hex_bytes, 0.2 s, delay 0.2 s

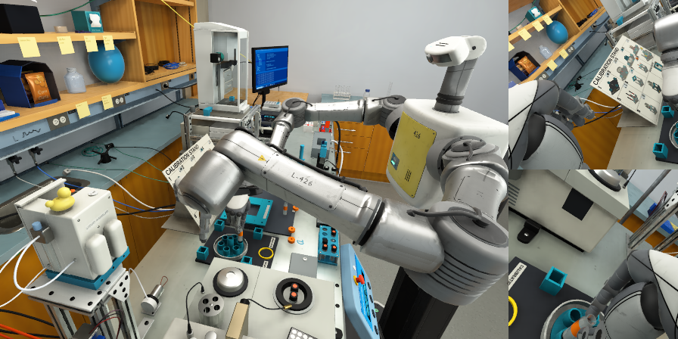R -33 628 759, 0 100 -1, -40 -1 -92, 3, tips 17 38 134, 17 65 135, 7 49 68, -11 47 60. L -117 380 503, -12 96 24, 44 26 -86, 104, tips 9 10 133, 25 -112 135, 6 -113 135, -11 -113 131. Base. Camera 731, 1 46 89, 100 -3 0

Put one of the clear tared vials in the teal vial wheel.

8027FF858800800800FFB800800800800800800800800800800800800800800800800800800000800800800800800800800800800800800800800800800
